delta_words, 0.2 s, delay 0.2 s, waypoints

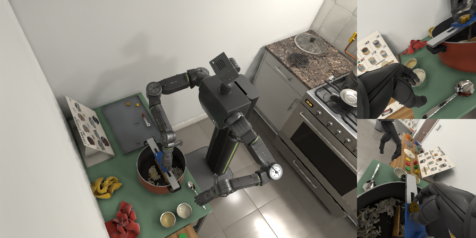R 32 1445 695, 1 100 0, -4 0 -100, 11, tips 8 23 104, 16 56 105, 5 37 59, -8 34 53, -18 34 47. L 220 1497 534, -11 97 21, 88 0 48, 35, tips 13 -15 105, 18 -63 105, 3 -63 105, -10 -64 102, -24 -66 92. Base. Camera 1620, 5 81 59, 100 -6 0

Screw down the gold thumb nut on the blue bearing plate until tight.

R left 1 up 1 tipaway 0 open 5t506496500i495506500m500500500r500500499l500500499 L right 0 tipaway 0 close 1t500500499i500500500m500500500r500501500l500500500 B501499500
